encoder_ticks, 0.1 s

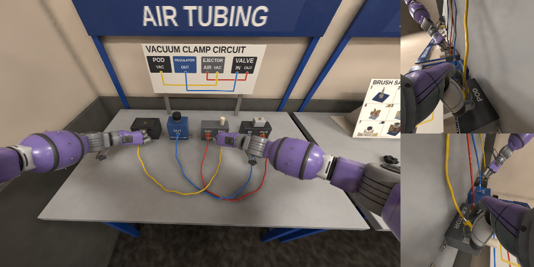R joints 71 42 -85 86 17 -7 -22, 601 -94 50, 86 1 -51, -2 100 -1, 2, tips 19 35 105, 19 58 107, 7 45 62, -10 43 55. L joints 81 57 -100 67 7 30 -8, 598 307 47, 86 -5 -51, 8 100 4, 3, tips 20 -33 107, 20 -57 107, 6 -45 62, -10 -43 55. Torso joints 497. Base. Head 2 45. Camera 129 3 543, 70 2 -71, 3 -100 0
2860,2522,1082,3023,2246,1971,1800,2,19,35,105,19,58,107,7,45,62,-10,43,55,2970,2694,906,2807,2130,2391,1962,3,20,-33,107,20,-57,107,6,-45,62,-10,-43,55,497,0,0,2048,2069,2563

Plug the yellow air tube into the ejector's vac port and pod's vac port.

2863,2519,1076,3018,2250,1975,1801,0,19,50,97,22,42,96,7,45,62,-10,43,56,2972,2692,904,2802,2129,2394,1966,0,19,-50,98,21,-42,97,7,-45,62,-10,-43,55,497,0,0,2048,2069,2562
